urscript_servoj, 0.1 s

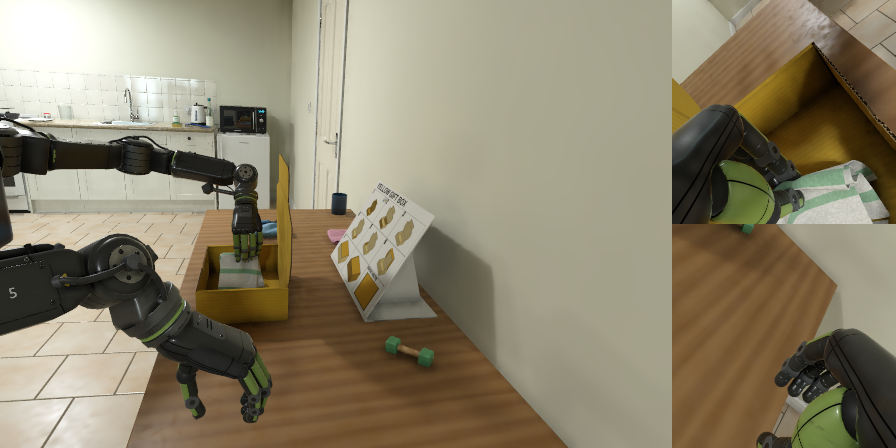R joints 84 64 -91 112 57 -58 51, 507 -264 140, 0 0 -100, 99 12 0, 41, tips 15 19 124, 21 75 125, 4 75 126, -12 75 122, -28 78 110. L joints 78 54 -87 62 128 -77 -90, 513 331 99, 0 -6 -100, -1 100 -6, 0, tips 15 -35 125, 21 -50 125, 4 -50 126, -12 -47 121, -27 -49 109. Torso joints 383. Base. Camera 545 -701 511, 20 93 -29, 98 -19 5
servoj([1.4656, 1.1239, -1.5927, 1.9634, 0.9995, -1.0189, 0.8819]) # right
rq_move(146) # right
set_thumb([0.015, 0.019, 0.124]) # right
set_index([0.021, 0.075, 0.125]) # right
set_middle([0.004, 0.075, 0.126]) # right
set_ring([-0.012, 0.075, 0.122]) # right
set_little([-0.028, 0.078, 0.110]) # right
servoj([1.3541, 0.9479, -1.5198, 1.0787, 2.2400, -1.3509, -1.5725]) # left
rq_move(255) # left
set_thumb([0.015, -0.035, 0.125]) # left
set_index([0.021, -0.050, 0.125]) # left
set_middle([0.004, -0.050, 0.126]) # left
set_ring([-0.012, -0.047, 0.121]) # left
set_little([-0.027, -0.049, 0.109]) # left
set_torso([0.383])
set_base([0.000, 0.000, 0.0000])

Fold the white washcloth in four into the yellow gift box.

set_middle([0.004, 0.074, 0.126]) # right
servoj([1.2860, 0.9312, -1.4864, 1.1067, 2.2835, -1.2863, -1.5786]) # left
rq_move(254) # left
set_thumb([0.016, -0.053, 0.120]) # left
set_index([0.020, -0.042, 0.122]) # left
set_middle([0.005, -0.046, 0.123]) # left
